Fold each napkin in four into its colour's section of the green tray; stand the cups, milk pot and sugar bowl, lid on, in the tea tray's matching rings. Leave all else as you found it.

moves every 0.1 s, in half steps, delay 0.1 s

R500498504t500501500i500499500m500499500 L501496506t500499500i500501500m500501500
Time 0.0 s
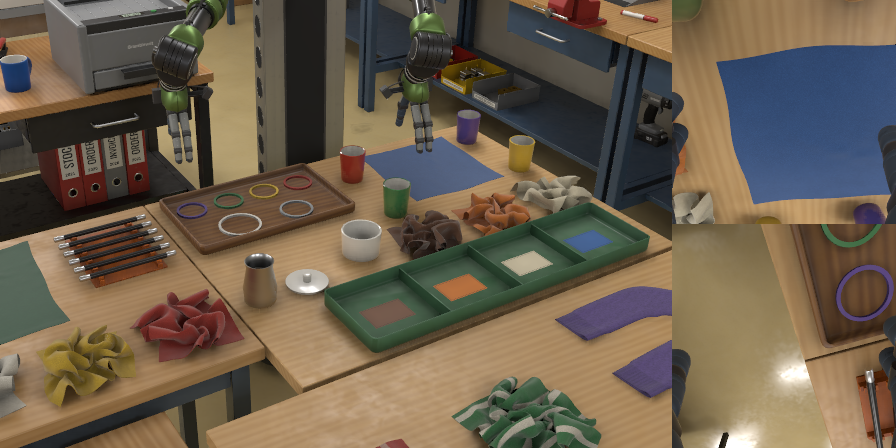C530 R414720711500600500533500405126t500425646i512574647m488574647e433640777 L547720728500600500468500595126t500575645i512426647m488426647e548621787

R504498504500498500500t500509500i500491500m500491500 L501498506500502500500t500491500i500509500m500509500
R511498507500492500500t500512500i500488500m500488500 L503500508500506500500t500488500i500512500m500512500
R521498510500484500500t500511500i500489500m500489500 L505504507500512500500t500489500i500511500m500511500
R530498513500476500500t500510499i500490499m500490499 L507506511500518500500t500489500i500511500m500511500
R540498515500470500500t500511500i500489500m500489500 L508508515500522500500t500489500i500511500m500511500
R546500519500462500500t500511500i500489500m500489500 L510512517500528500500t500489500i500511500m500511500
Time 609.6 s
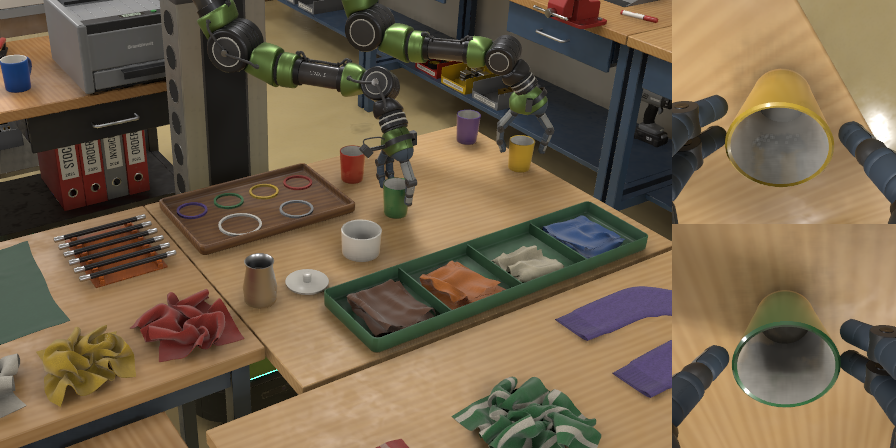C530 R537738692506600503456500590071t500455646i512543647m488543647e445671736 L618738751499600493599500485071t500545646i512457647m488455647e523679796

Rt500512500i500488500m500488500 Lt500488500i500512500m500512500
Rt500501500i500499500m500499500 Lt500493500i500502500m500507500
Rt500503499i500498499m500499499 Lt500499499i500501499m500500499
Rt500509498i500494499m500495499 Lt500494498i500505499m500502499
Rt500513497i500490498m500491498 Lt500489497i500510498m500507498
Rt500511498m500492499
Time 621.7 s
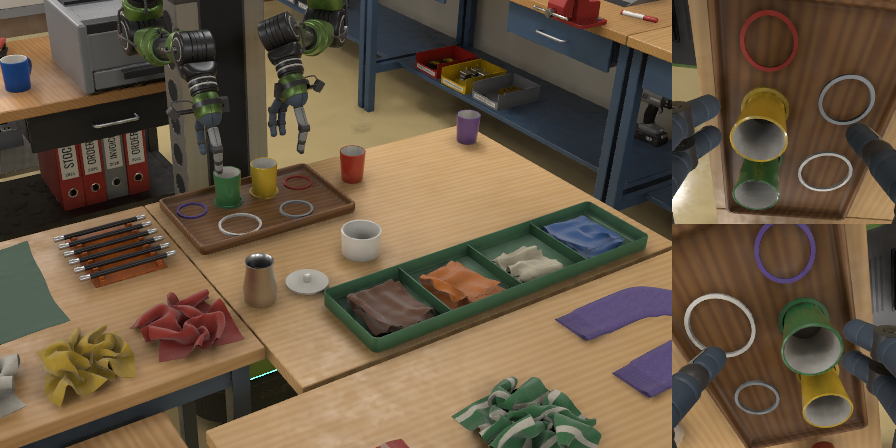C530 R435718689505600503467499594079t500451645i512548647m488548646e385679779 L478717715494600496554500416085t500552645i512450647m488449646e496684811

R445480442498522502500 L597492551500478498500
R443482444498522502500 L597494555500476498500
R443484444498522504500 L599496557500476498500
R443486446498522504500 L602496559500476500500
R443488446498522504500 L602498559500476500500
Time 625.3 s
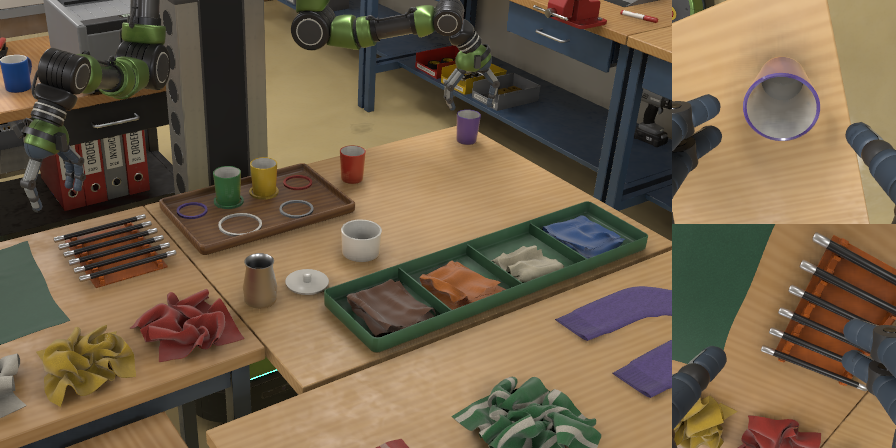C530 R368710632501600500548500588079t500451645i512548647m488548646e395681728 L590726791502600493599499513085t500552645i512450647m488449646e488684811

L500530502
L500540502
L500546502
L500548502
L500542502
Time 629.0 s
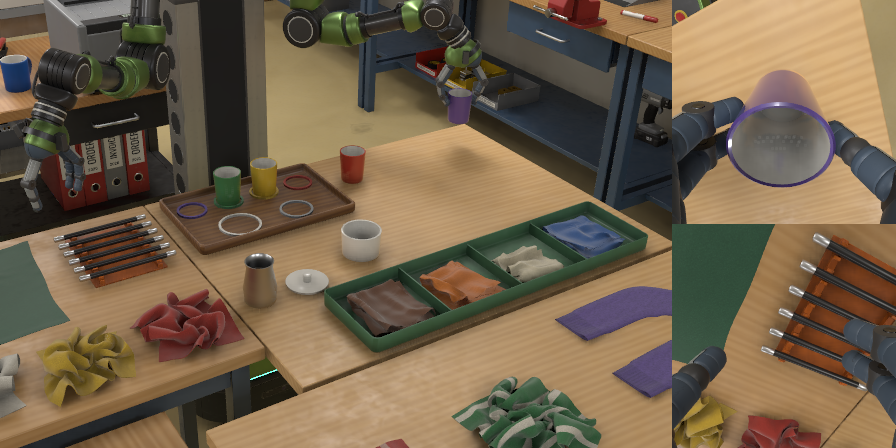C530 R368710632500600500548500588079t500451645i512548647m488548646e395681728 L580719781501600494600499502052t500534645i512466646m488465646e483683813

L414468421498524502500
L416478423498528500500
R500498502 L416484423498530500500
L416486423498532500500
L416488421498532502500
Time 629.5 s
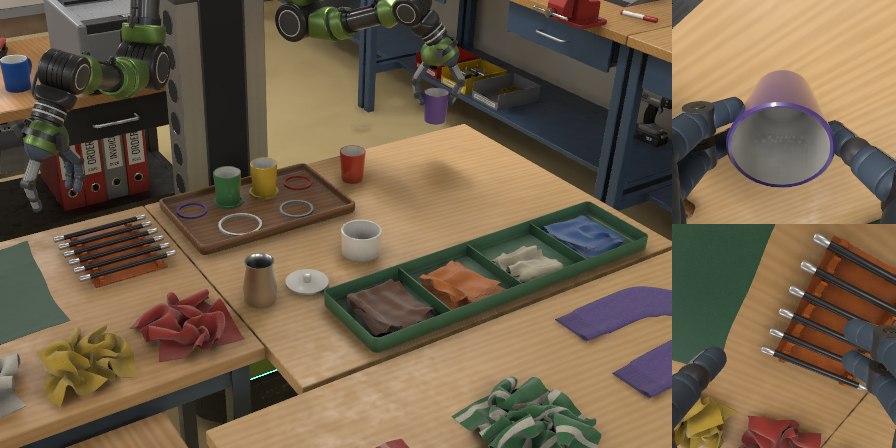C530 R367711632501600500548500588079t500451645i512548647m488548646e395681728 L565714767500600494599499486052t500534645i512466646m488465646e479682821

L414488419498532502500
L414490417498532502500
L414490417498532502500
L412492418498532502500
L410494420498530502500
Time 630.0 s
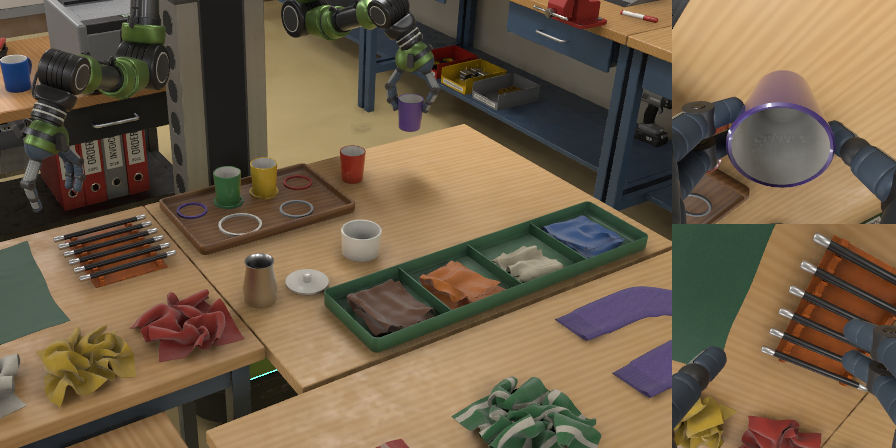C530 R367710632501600500548500588079t500451645i512548647m488548646e395681728 L546712749498600494593499463051t500534645i512466646m488465646e483682826

L408496422498532500500
L407496424498532502500
L407496426498532500500
L405496429500530502500
L402498433500526502500
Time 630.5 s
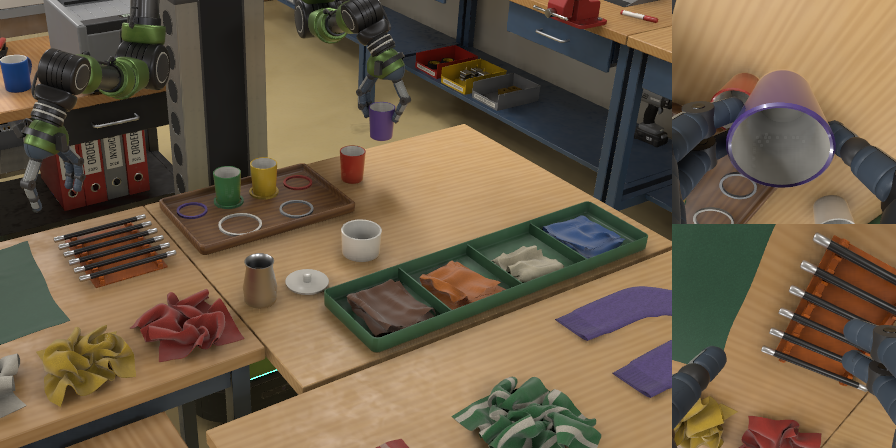C530 R367710632501600500548500588079t500451645i512548647m488548646e395681728 L528711733497600494583499444051t500534645i512466646m488465646e490683825

L402498435500522502500
L400500437498520502500
L400500437498518502500
L400500437498518502500
L400498437498518502500
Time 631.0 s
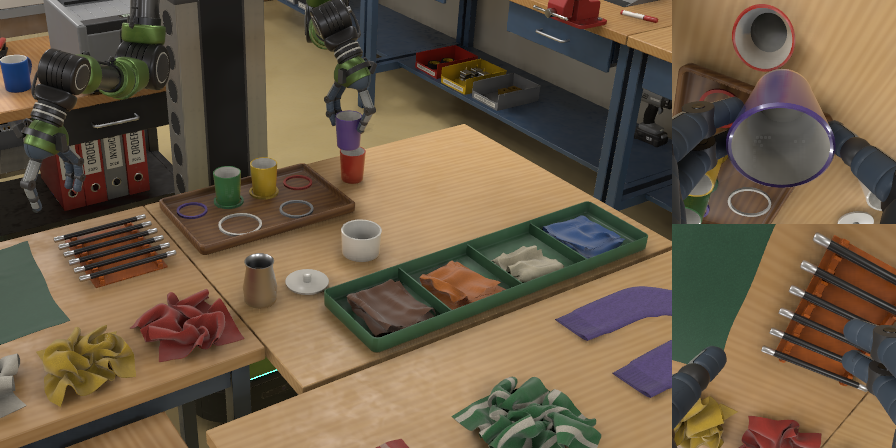C530 R367711632501600500548500588079t500451645i512548647m488548646e395681728 L508711720496600495574499433051t500534645i512466646m488465646e495684818

L400498437500518500500
L398498437500518500500
L398498439500516502500
L400498439498516502500
L400498441498516502500
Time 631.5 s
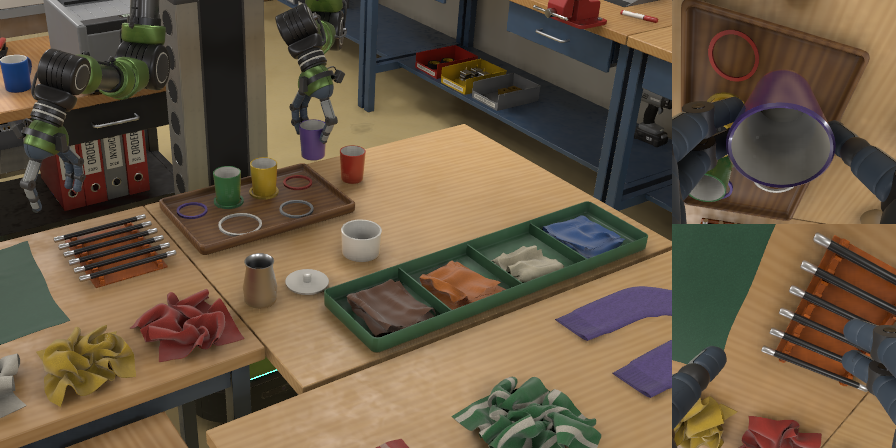C530 R367711632501600500548500588079t500451645i512548647m488548646e395681728 L488711707496600496565500424051t500534645i512466646m488465646e494684805

L400496441498518502500
L400496441500518500500
L401496443500516500500
L395498448
L390500453498508502500
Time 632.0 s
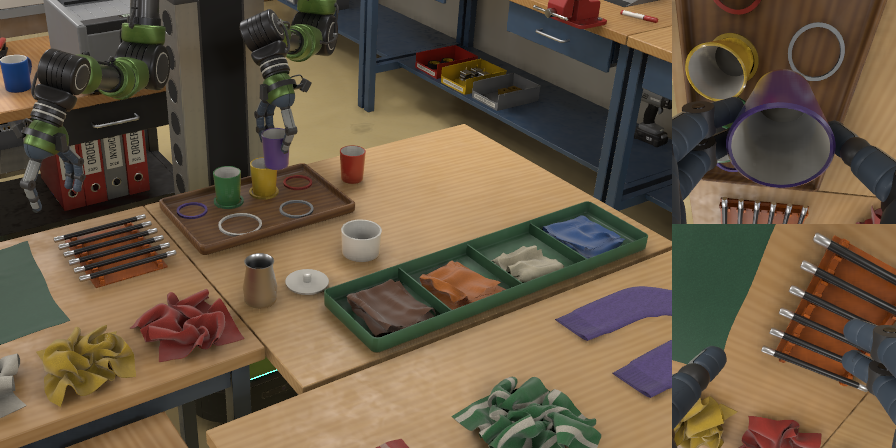C530 R367711632501600500548500588079t500451645i512548647m488548646e395681728 L468711695495600496556500417051t500534645i512466646m488465646e489682791

L380500460
L375502468498504502500
L372502477
L377506484500504500500
L386508491
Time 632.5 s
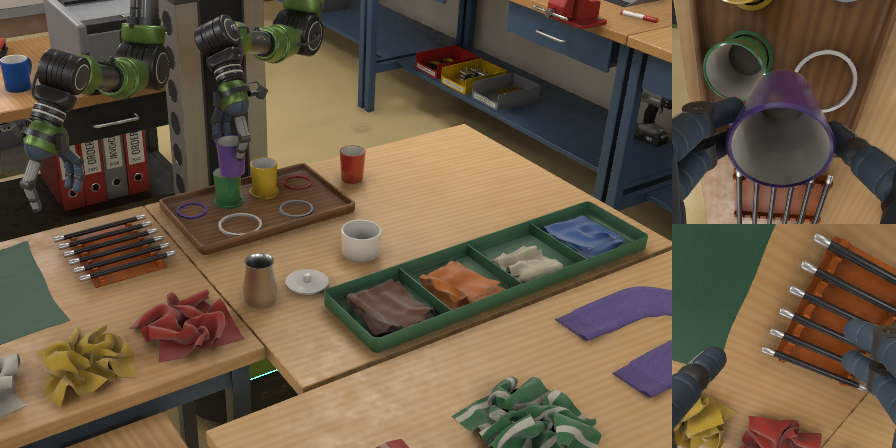C530 R367711632501600500548500588079t500451645i512548647m488548646e395681728 L444712687495600496554500416051t500534645i512466646m488465646e479678779

L399514500
L414538508
L431564514
L455580513
L475584511
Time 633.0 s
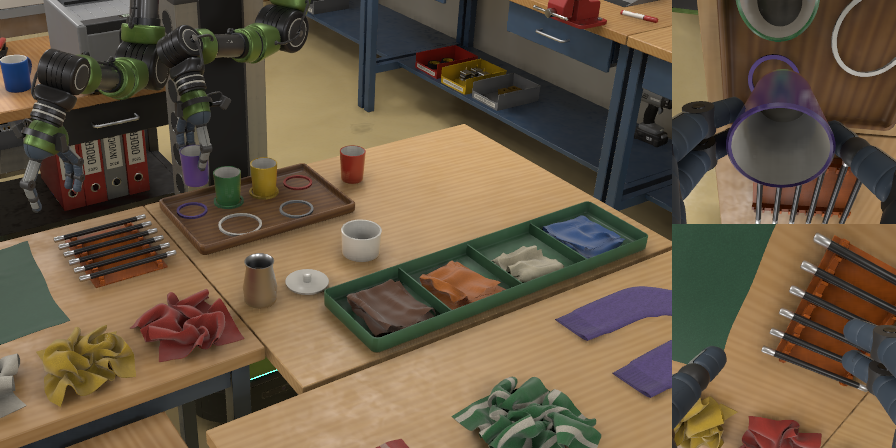C530 R367711632501600500548500588079t500451645i512548647m488548646e395681728 L426719687495600497553500415051t500534645i512466646m488465646e470674774

L491572507
L497556506
L500534504
hold
hold
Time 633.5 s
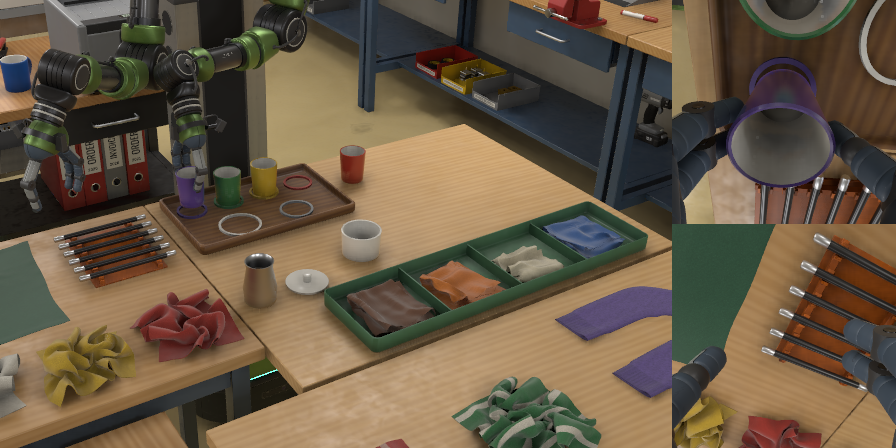C530 R367711632501600500548500588079t500451645i512548647m488548646e395681728 L423731688495600497553500415051t500534645i512466646m488465646e469673774

hold
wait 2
L500500502
L500502502
L500504502
L500506502
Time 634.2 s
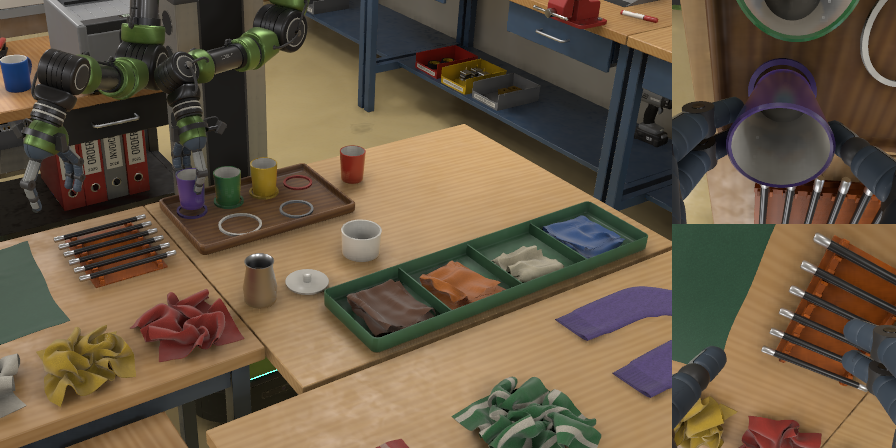C530 R367711632501600500548500588079t500451645i512548647m488548646e395681728 L424732688495600496553500415051t500534645i512466646m488465646e469673775

L500506504
L500506504
L500506504
L500506502
L500506502
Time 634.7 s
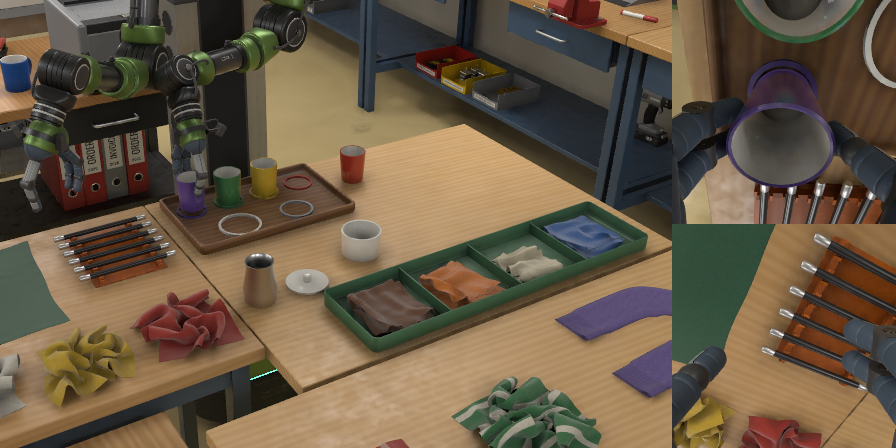C530 R367711632501600500548500588079t500451645i512548647m488548646e395681728 L423734688495600496553500415051t500534645i512466646m488465646e469673775

L500506502
hold
L500504502
L500506502
L500506502
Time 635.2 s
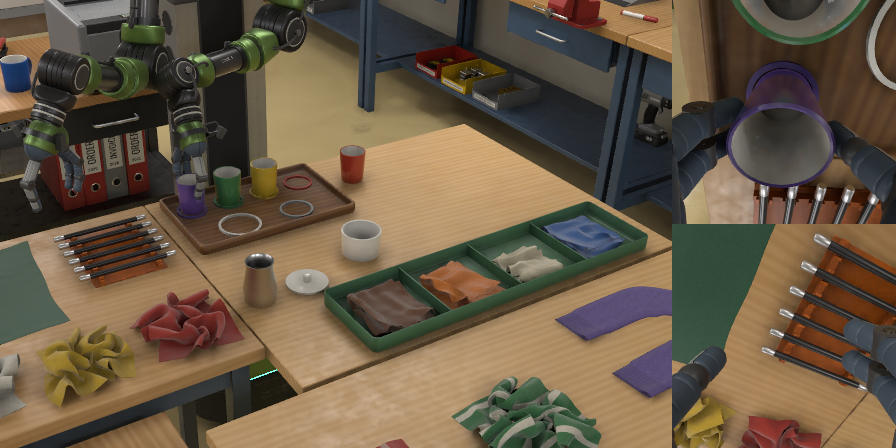C530 R367711632501600500548500588079t500451645i512548647m488548646e395681728 L423735688495600496553500415051t500534645i512466646m488465646e469673774

L500506504
L500506504
L500506504
L502508504
L500498502
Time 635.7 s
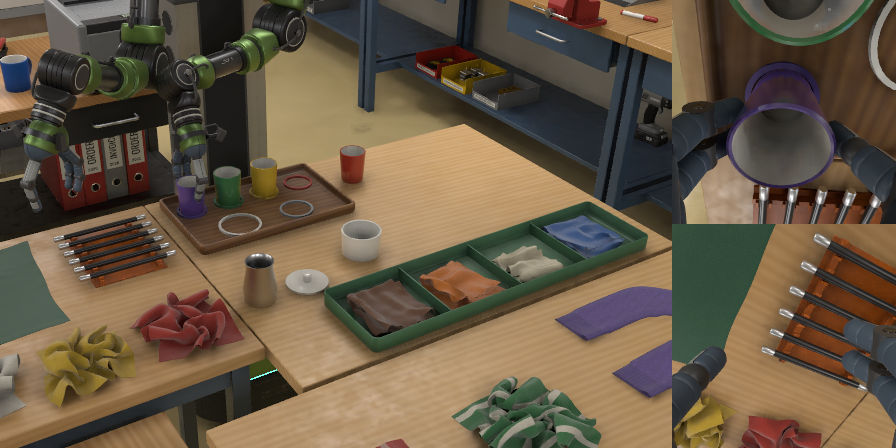C530 R367711632501600500548500588079t500451645i512548647m488548646e395681728 L423737688495600496553500415051t500534645i512466646m488465646e469673774

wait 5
L502498504t500491499i500508499m500509499
Lt500497500i500503500m500503500
Lt500501500i500499500m500499500
Lt500502500i500498500m500498500
Lt500503500i500497500m500497500
Lt500504500i500496500m500496500
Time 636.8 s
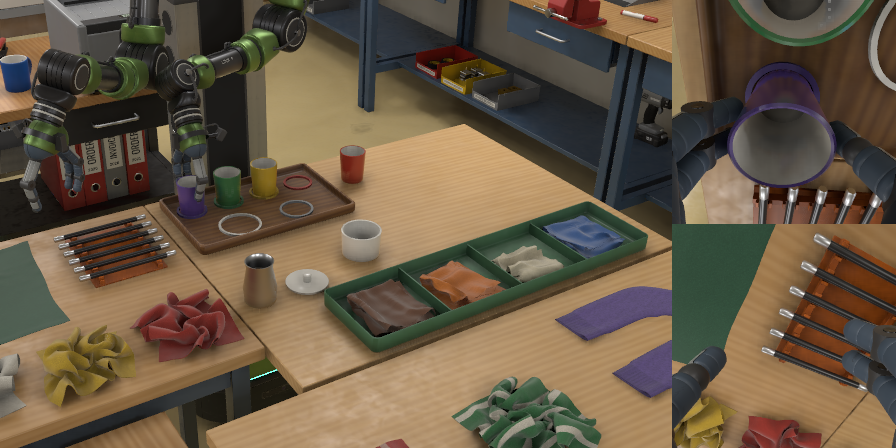C530 R367711632501600500548500588079t500451645i512548647m488548646e395681728 L423736688495600496553500415056t500537645i512464646m488463646e469673774

Lt500512500i500488500m500488500
Lm500490500
hold
hold
hold
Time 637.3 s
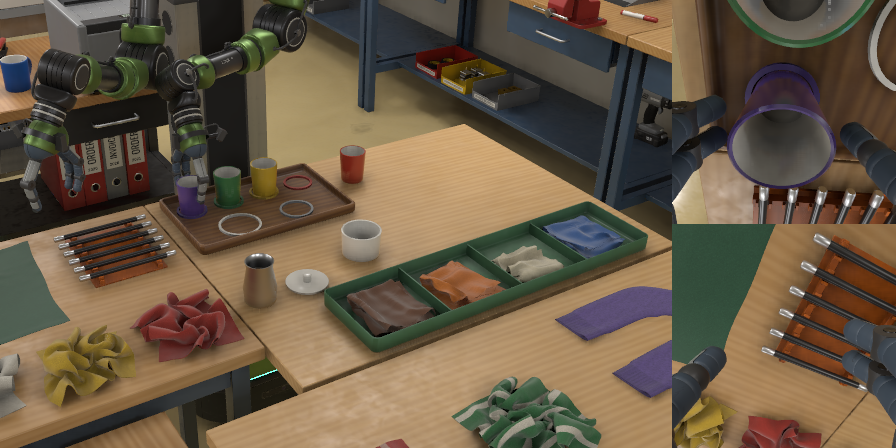C530 R367711632501600500548500588079t500451645i512548647m488548646e395681728 L424736688495600496553500415078t500548645i512453646m488453646e469673774

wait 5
R502498502t500501500i500499500m500499500 L500484502t500504500i500497500m500496500
R504498498 L500468502
R509498491 L500446502i500497500
R514496482 L504430504
R525494469500494500500 L525420509
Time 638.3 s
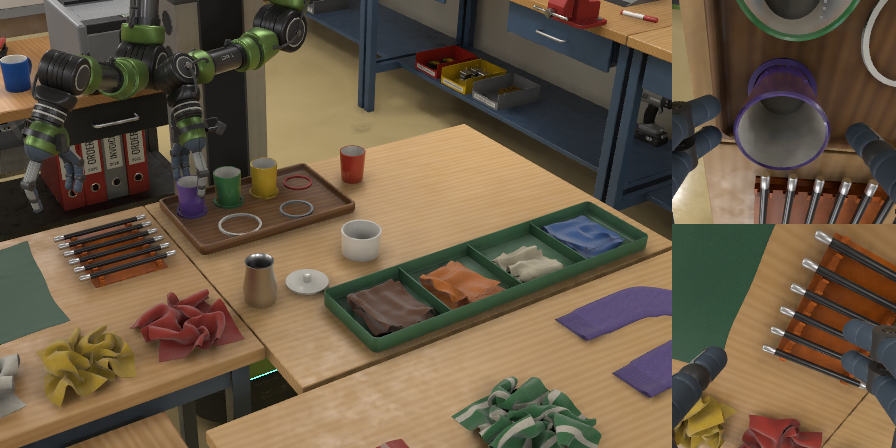C530 R368711631501600500548500588078t500452645i512547647m488547646e395681727 L423731688495600496553500415085t500552645i512450646m488449646e469673774

R535492454500488500500 L552418514
R548490442500484500500 L579430525
R557490435500482500500 L598446533
R569490436500480498500 L607466540500502500500
R577492439500478498500 L612480545
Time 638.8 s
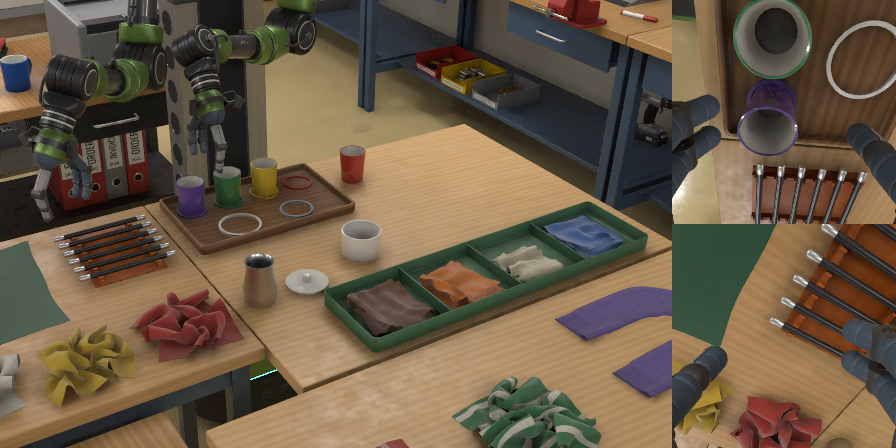C530 R376710621500600501540499592078t500452645i512547647m488547646e395678720 L436718691494600496553500415086t500552645i512449646m488449646e475677779

R590492443500476498500 L612488549
R603492448500476498500 L613492553500500500500
R613492454500476496500 L613494555
R618494460500476496500 L613496557
R621494466500476496500 L614498559
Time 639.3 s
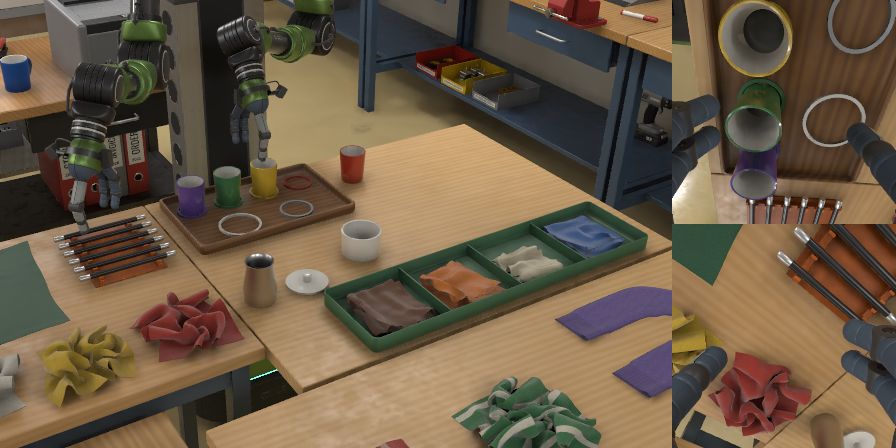C530 R395709609502600502525498597078t500452645i512547647m488547646e399674710 L458715701494600496552500415086t500552645i512449646m488449646e487682792

R622496472500476496500 L610498560
R620496478500476496500 L604498560
R619498484500476496500 L598498559
R620500490498476496500 L593500558
R620504496498476496500 L589502558
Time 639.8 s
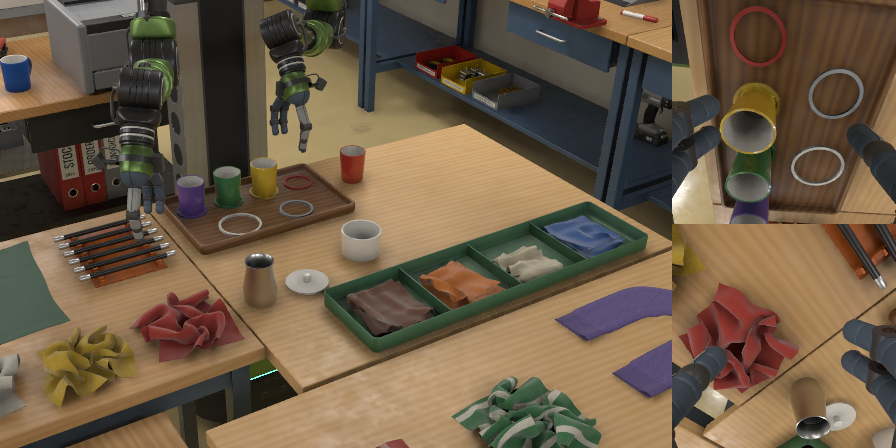C530 R419708604504600502508497600078t500452645i512547647m488547646e406671704 L479715712494600496552500415086t500552645i512449646m488449646e495684808

R625508501498478496500 L587504556
R628512507498478496500 L585506556
R626518511498478496500 L583508555
R624522512498476496500 L581510553
R618526512498476496500 L578512551
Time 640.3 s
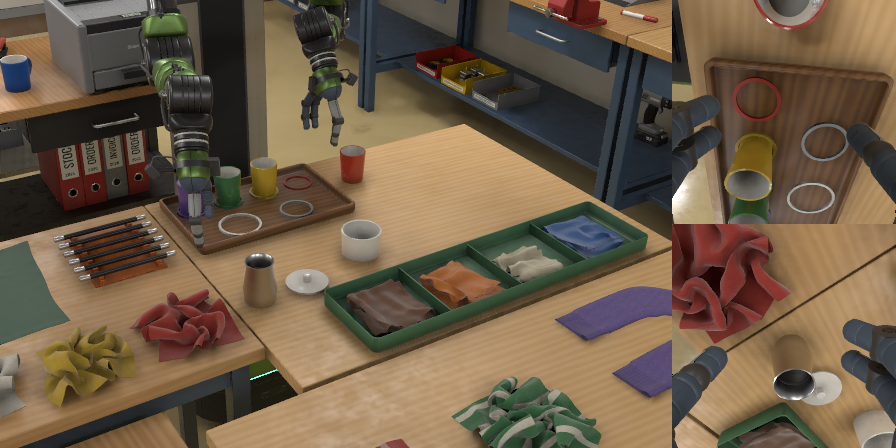C530 R444711604505600502493498600078t500452645i512547647m488547646e414669702 L497717723494600496552500415086t500552645i512449646m488449646e496683822

R610530511500478496500 L576516549
R594538511500484496500 L568526544
R577544507 L557538540
R555544506 L544544533
R539538506 L531542527
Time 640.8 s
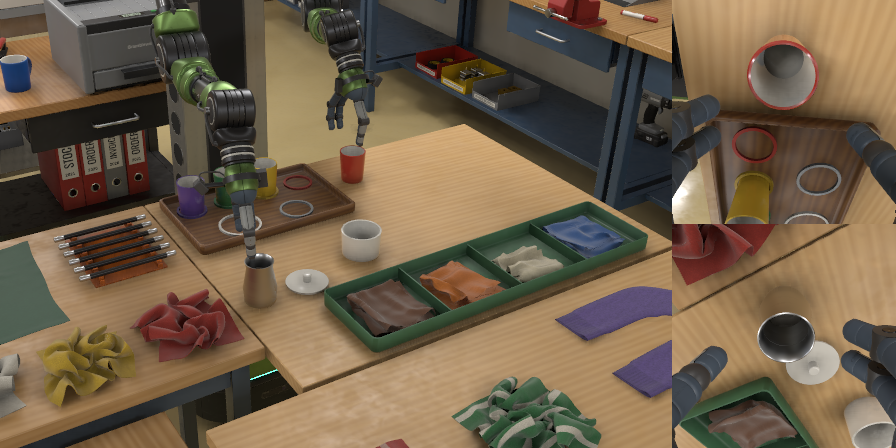C530 R463718605507600502481499598078t500452645i512547647m488547646e422666701 L510721731494600496552500415086t500552645i512449646m488449646e492681832

R521526504 L518528516
R510512503 L507516509
hold
hold
hold
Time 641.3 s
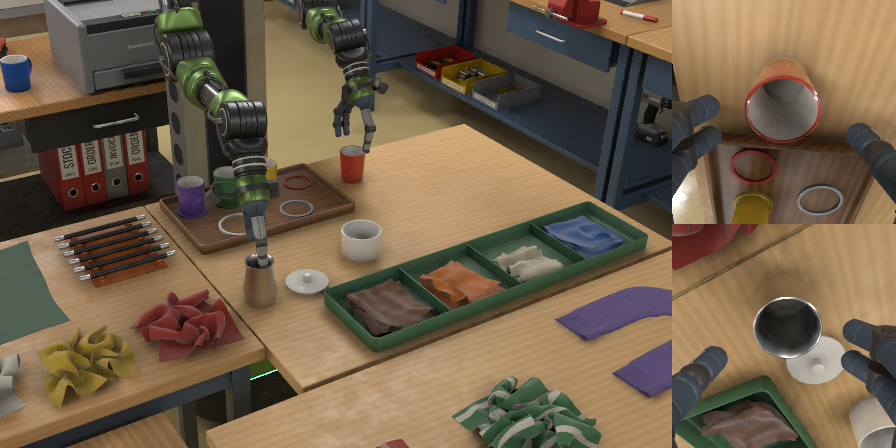C530 R467723606507600502481499598078t500452645i512547647m488547646e424665700 L514726734494600496552500415086t500552645i512449646m488449646e490680835

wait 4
R498496502
hold
hold
hold
R498506502 L500506502
R498514502 L500514502
R498526502 L500528502
R498534502 L500540500
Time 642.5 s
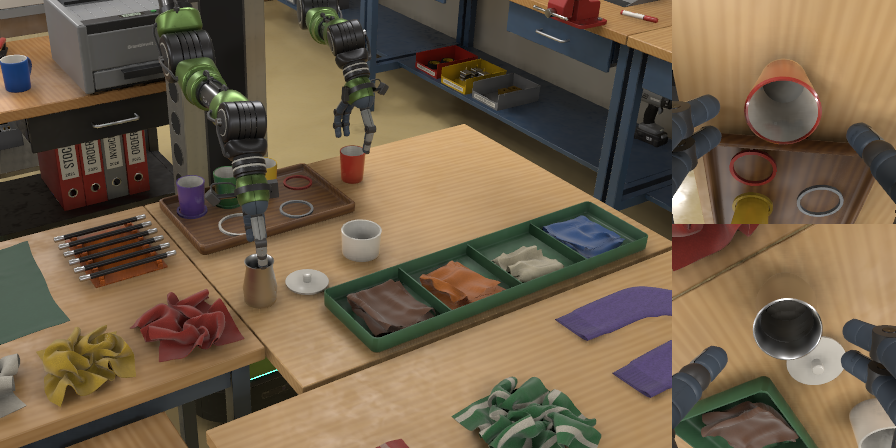C530 R467723606507600502481499598078t500452645i512547647m488547646e424665701 L514727734494600496552500415086t500552645i512449646m488449646e490680835

R498540502 L498548500
R498542502 L498548500
R498538502 L498542500
R498528504 L500532502
R498516504 L500518502
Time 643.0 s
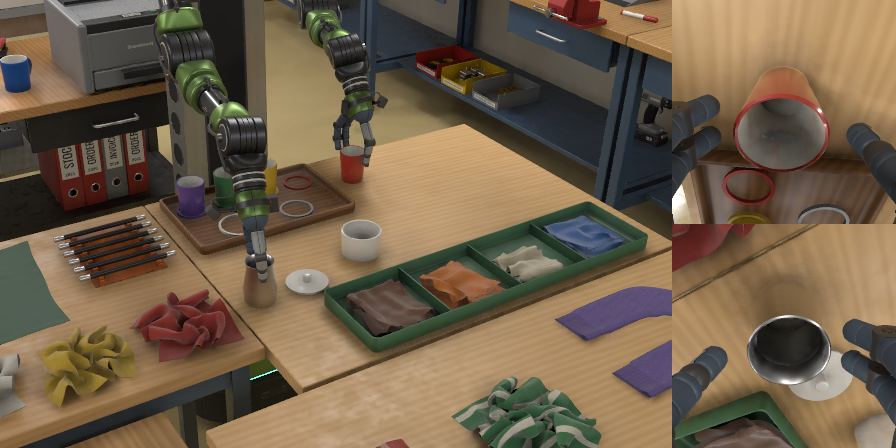C530 R467731606507600502481499598078t500452645i512547647m488547646e424665700 L514736733494600496552500415086t500552645i512449646m488449646e490680835

hold
R500502502
hold
hold
hold
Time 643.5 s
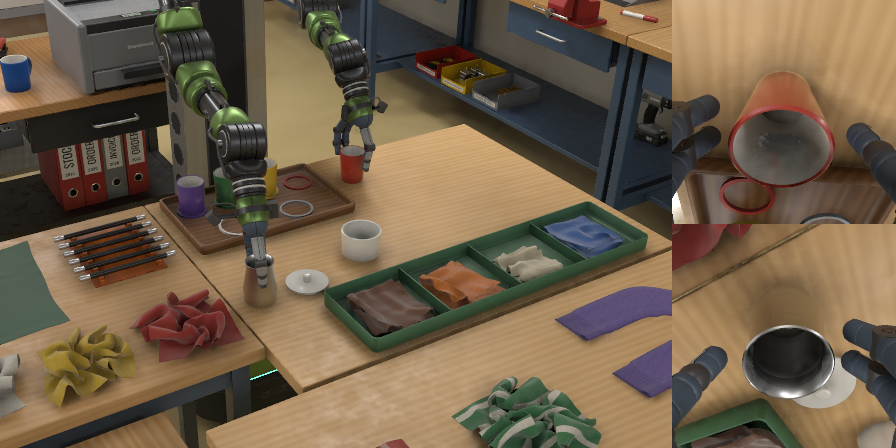C530 R467733606507600502481499598078t500452645i512547647m488547646e424664700 L514738733494600496552500415086t500552645i512449646m488449646e490680835

Rt500505500i500496500m500495500 Lt500495500i500505500m500505500
Rt500513500i500488500m500488500 Lt500487500i500513500m500513500
Ri500488500m500488500
Rt500512500i500488500m500488500 Lt500487500i500512500m500512500
Rt500512500i500488500m500488500 Lt500488500i500512500m500512500
Rt500512500i500488500m500488500 Lt500499500i500501500m500501500
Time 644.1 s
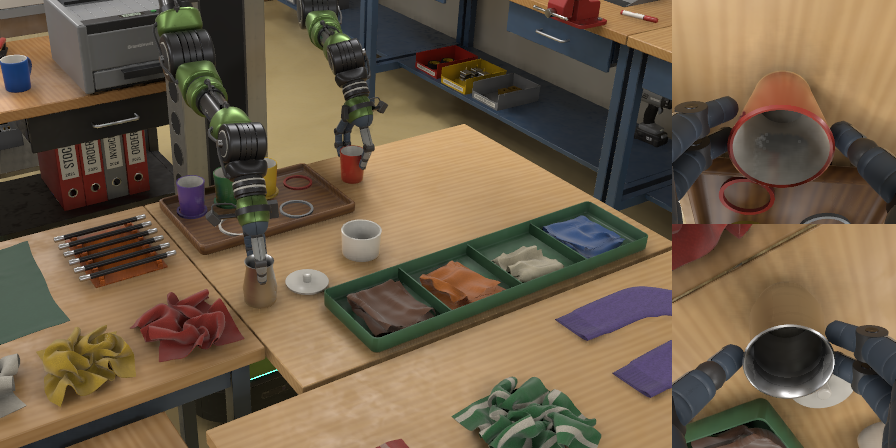C530 R467733606507600502481499598052t500466645i512535647m488534646e424664700 L514738733494600496552500415059t500538645i512463646m488462646e490680835

Rt500501500i500499500m500499500 Lt500497500i500503500m500503500
Rt500503499i500498499m500498499 Lt500492498i500505499m500506499
Rt500509497i500494498m500494498 L500500500t500487497i500510498m500510498
Rt500512497i500492498m500492498
Rt500514497i500489498m500489498 Lt500487498i500511498m500512498
Rt500513497
